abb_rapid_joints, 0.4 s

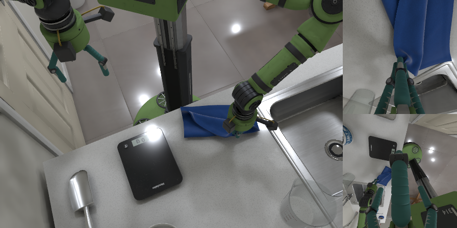R joints 106 9 -77 90 -74 105 -96, 413 28 413, 0 0 -100, 0 -100 0, 102. L joints -10 92 -34 121 65 -53 -21, 276 401 55, 1 0 -100, -87 -50 -1, 7. Torso joints 927. Camera 711 420 942, -42 -25 -87, -38 92 -8
T_ROB_R: MoveAbsJ [106.0,9.5,-77.4,90.0,-73.7,104.7,-95.6], vmax, fine, tool0;
T_ROB_R: g_MoveTo 101.9;
T_ROB_L: MoveAbsJ [-9.7,91.5,-34.0,121.1,64.6,-52.6,-20.6], vmax, fine, tool0;
T_ROB_L: g_MoveTo 6.6;
Set_torso [926.5];

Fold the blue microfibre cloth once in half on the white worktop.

T_ROB_R: MoveAbsJ [106.0,9.3,-77.5,89.7,-73.7,104.7,-95.7], vmax, fine, tool0;
T_ROB_L: MoveAbsJ [-11.7,103.6,-40.5,129.2,62.4,-41.9,-12.3], vmax, fine, tool0;
T_ROB_L: g_MoveTo 4.5;
